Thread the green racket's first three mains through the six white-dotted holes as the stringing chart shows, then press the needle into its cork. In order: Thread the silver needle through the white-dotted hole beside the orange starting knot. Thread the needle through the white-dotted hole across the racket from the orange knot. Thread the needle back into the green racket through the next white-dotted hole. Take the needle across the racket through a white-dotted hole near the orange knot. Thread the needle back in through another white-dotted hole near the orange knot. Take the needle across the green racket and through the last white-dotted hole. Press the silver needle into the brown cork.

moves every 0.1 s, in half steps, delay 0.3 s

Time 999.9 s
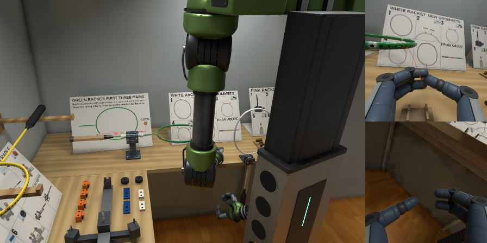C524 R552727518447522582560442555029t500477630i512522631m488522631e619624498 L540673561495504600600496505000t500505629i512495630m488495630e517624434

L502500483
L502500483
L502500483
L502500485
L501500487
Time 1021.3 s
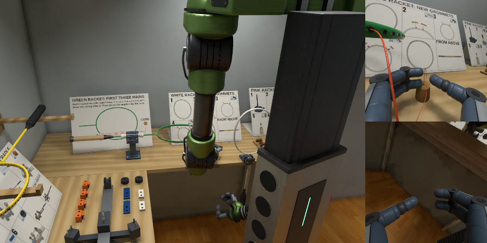C524 R552727518447522582560442555029t500477630i512522631m488522631e619624498 L542678578511500599599500489010t500514630i512487631m488487631e518623458

hold
hold
hold
hold
L499498502502500501500
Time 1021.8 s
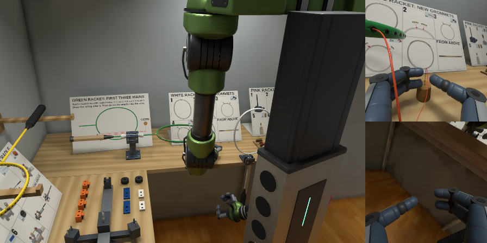C524 R552727518447522582560442555029t500477630i512522631m488522631e619624498 L541678578510500599599500490010t500514630i512487631m488487631e518623458

L498498507504500501500
L498500509
L498500509504500499500
L500500506504500499500
L499500504504500499500
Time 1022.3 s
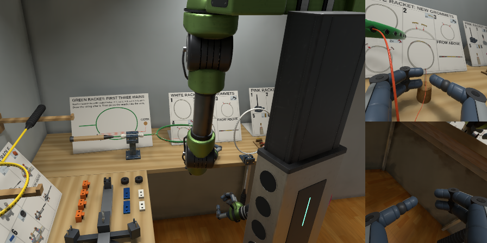C524 R552727518447522582560442555029t500477630i512522631m488522631e619624498 L541678579510499599599501490010t500514630i512487631m488487631e518623459

hold
hold
hold
hold
L502498499t500495500i500505500m500504500
